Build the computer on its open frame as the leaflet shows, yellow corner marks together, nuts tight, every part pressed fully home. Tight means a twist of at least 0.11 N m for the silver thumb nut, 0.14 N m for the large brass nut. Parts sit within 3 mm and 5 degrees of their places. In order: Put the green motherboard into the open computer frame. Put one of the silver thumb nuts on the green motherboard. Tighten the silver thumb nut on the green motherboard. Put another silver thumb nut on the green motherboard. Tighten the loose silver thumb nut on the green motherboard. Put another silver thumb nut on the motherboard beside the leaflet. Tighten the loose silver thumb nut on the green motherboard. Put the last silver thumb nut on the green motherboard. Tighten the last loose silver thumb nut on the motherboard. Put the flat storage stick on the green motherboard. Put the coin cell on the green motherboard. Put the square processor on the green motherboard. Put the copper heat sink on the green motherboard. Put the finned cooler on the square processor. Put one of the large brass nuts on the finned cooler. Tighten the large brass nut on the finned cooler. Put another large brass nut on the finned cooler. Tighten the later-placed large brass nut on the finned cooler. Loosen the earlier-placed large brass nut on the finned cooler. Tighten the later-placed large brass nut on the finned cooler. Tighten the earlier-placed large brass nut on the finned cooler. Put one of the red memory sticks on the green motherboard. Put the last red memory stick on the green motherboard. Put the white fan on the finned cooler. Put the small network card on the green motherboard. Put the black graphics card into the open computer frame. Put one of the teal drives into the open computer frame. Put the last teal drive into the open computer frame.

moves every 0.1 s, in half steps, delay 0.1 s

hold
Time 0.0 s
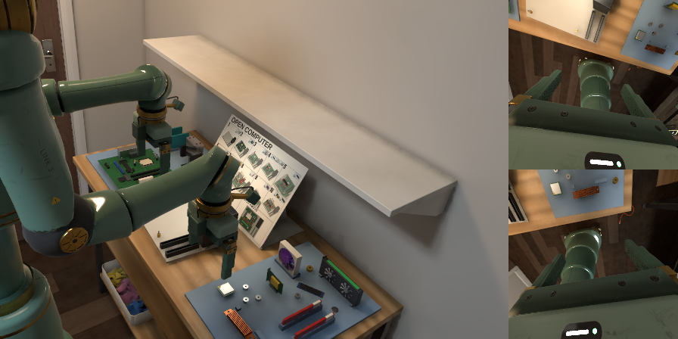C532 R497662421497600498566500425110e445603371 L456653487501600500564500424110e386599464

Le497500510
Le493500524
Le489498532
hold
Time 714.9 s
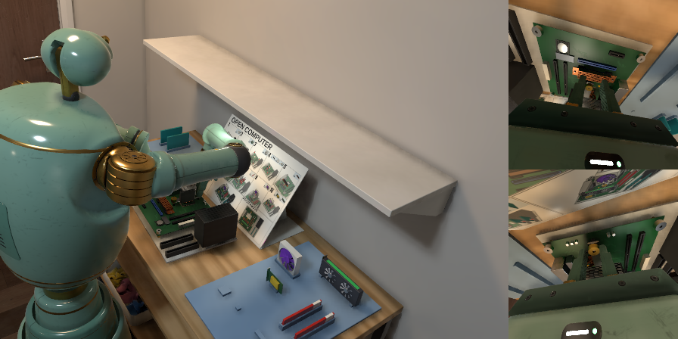C532 R476726567473595483557502418024e505654509 L443718551524596515444501583027e386686592

R505500491
R505500496
R509500501
R514500503
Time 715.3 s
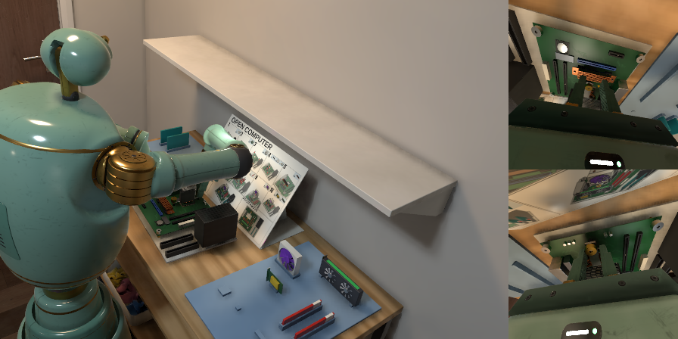C532 R477726566472595483557502418025e506654508 L443718551524596515444501583027e386686592

R516498502
R517498504
R517500504
R509500505
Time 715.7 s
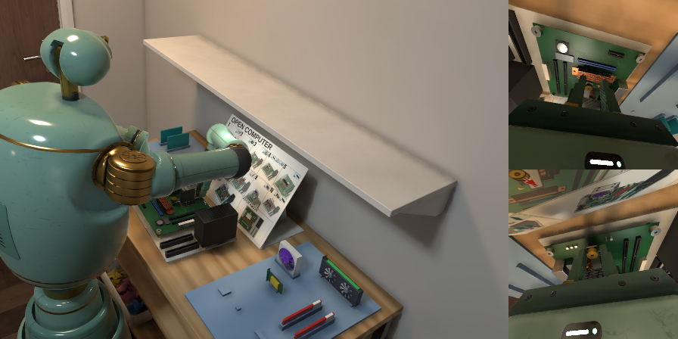C532 R479726568472595483557503418025e505654508 L443718551524596515444501583027e386686592

R500500506
R495500509
R493500509
R491500504
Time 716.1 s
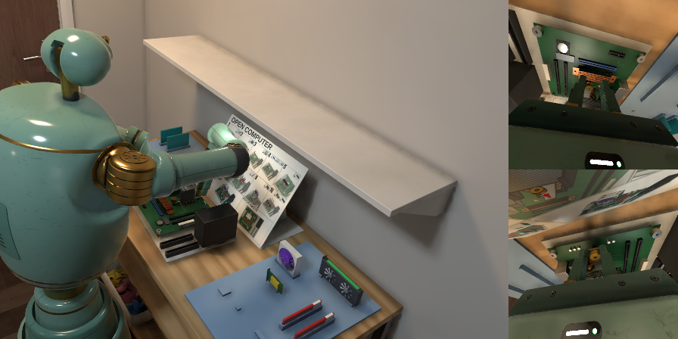C532 R479726569472595483557502418024e504654510 L443718551524596516444501583027e386686592

R491500499
R492498501
hold
hold
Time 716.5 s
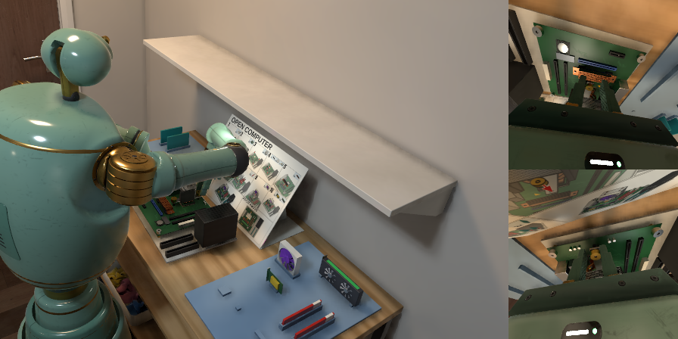C532 R479726569473595483557501418025e503654510 L443718551524596515444501583027e386686591

R487498499
R481496497
R481496495
R484496493
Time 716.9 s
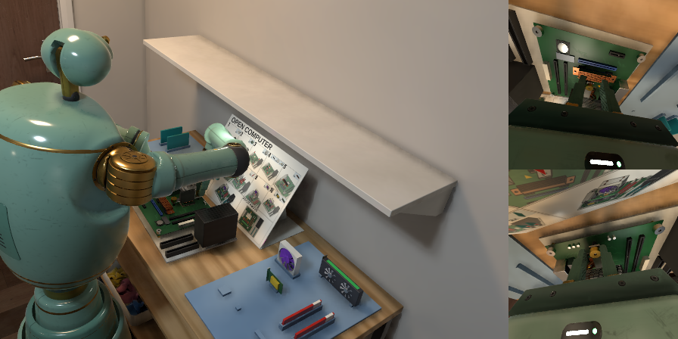C532 R477726568473595483557501418025e504654510 L443718551524596516444501583027e386686592

R488498492
R497498493
R503498490
R506500489
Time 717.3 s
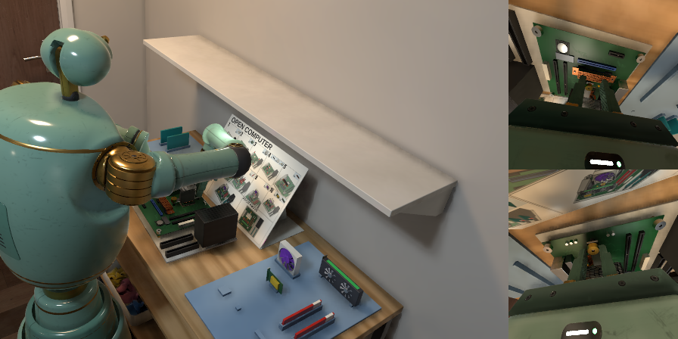C532 R476726567473595483557502418024e505654509 L443718551524596515444501583027e386686592

R509500494
R508498499
R514498503
R519500505
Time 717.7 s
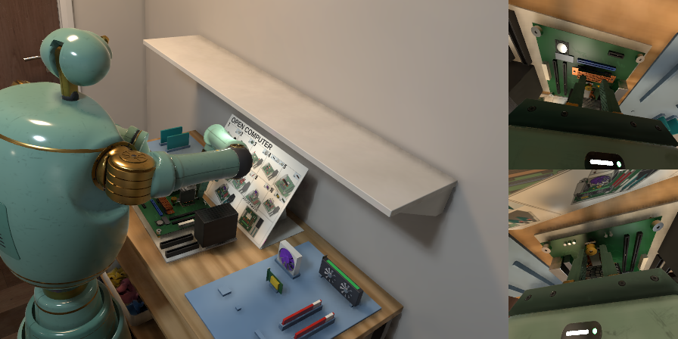C532 R477726566472595483557502418025e506654508 L443718551524596515444501583027e386686592

R517500504
R515500505
R509500505
R503500507
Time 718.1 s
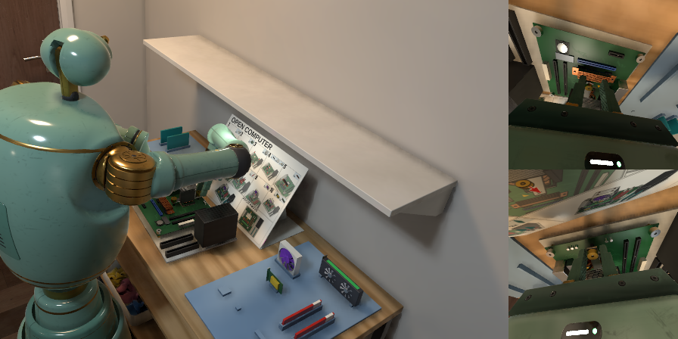C532 R480726568472595483557502418024e505654508 L443718551524596515444501583027e386686592

R495500509
R491500510
R491500506
R489500500
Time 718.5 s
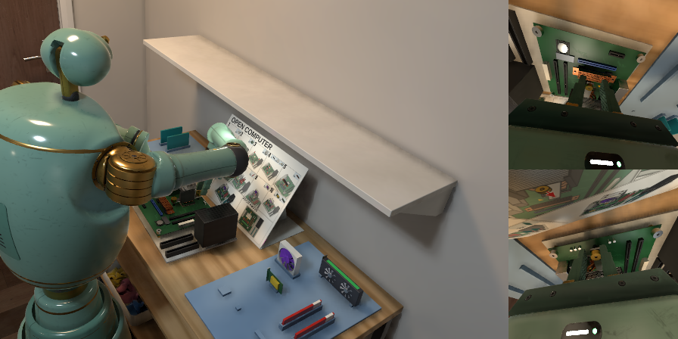C532 R479726570473595483557502418025e503654510 L443718551524596516444501583027e386686591

R484500498
R481498495
R480498493
R483498494
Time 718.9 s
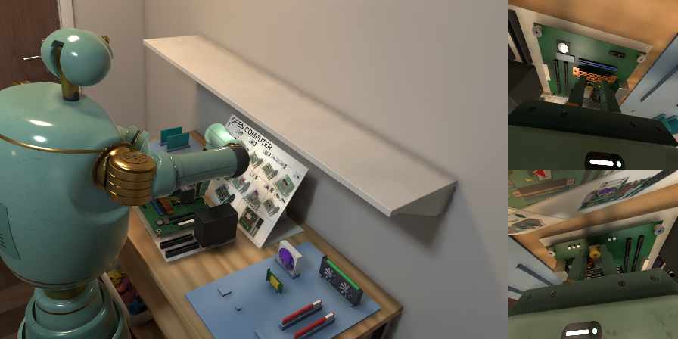C532 R477726568473595483557501418025e504654510 L443718551524596515444501583027e386686591

R491498493
R497498493
R503498490
R508500488
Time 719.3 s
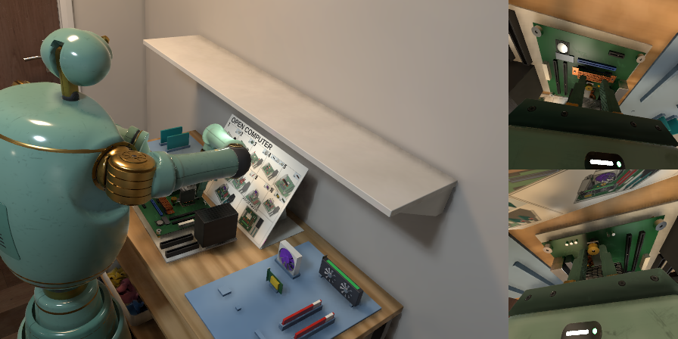C532 R476726567473595483557502418024e505654509 L443718551524596515444501583027e386686592

R508498493
R508498499
R514498503
R517500504
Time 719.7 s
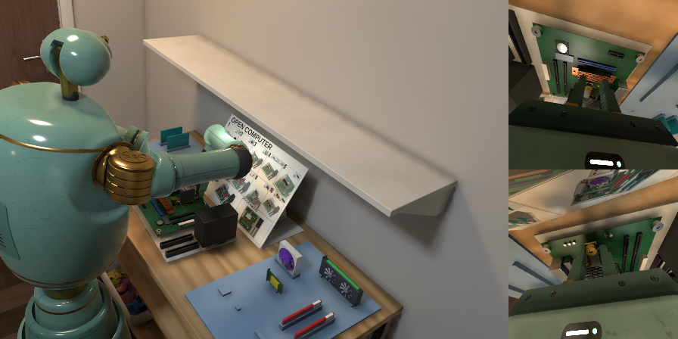C532 R477726566472595483557503418025e506654507 L443718551524596515444501583027e386686592

R517500504
R515500505
R509500505
R501500508
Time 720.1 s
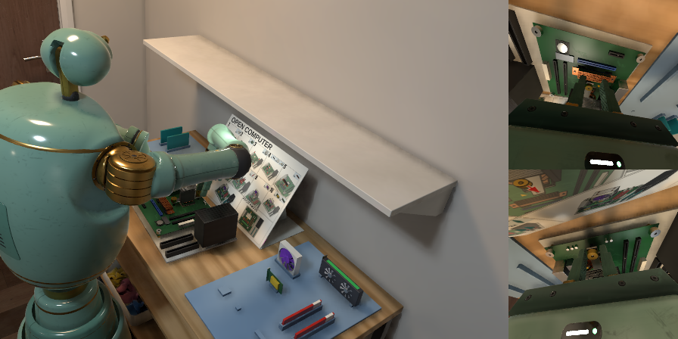C532 R480726568472595483557503418024e505654508 L443718551524596515444501583027e386686592

R495500509
R493498509
R493498503
R491500499
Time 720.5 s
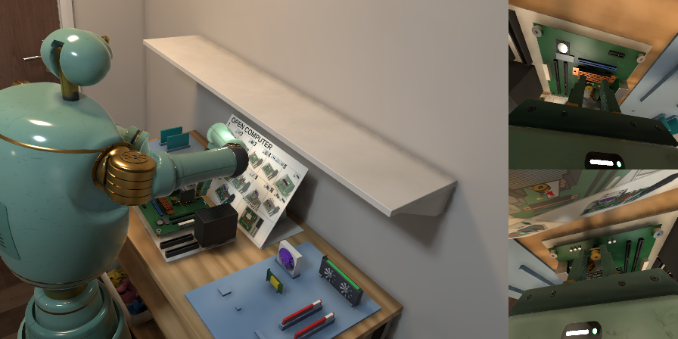C532 R479726569473595483557502418025e503654510 L443718551524596515444501583027e386686592

R486500497
R483498494
R482498492
R483498494
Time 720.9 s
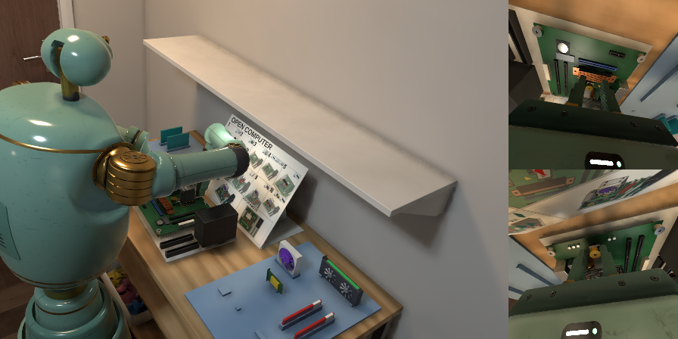C532 R477726568473595483557501418025e504654510 L443718551524596515444501583027e386686592

R491498493
R496498491
R503500490
R508500488
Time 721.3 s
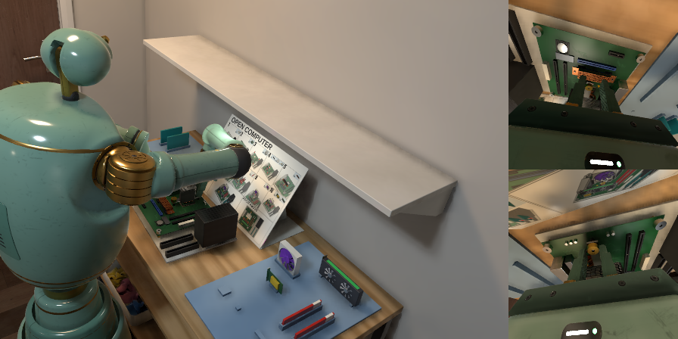C532 R476726567473595483557502418024e505654508 L443718551524596515444501583027e386686592

R509500494
R511498500
R514498503
R517500504
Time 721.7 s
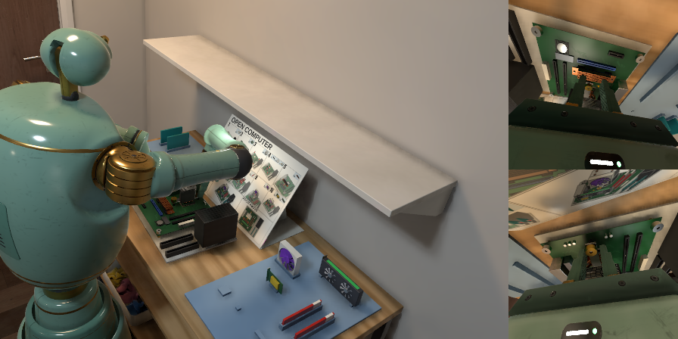C532 R477726566472595483557503418025e506654508 L443718551524596515444501583027e386686592

R519500503
R517498504
R507500506
R500500506
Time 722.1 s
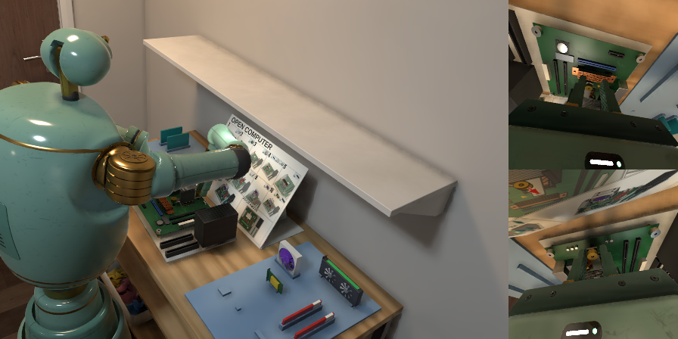C532 R480726568472595483557503418024e505654508 L443718551524596515444501583027e386686592

R495498509
R491498510
R491498506
R491498499
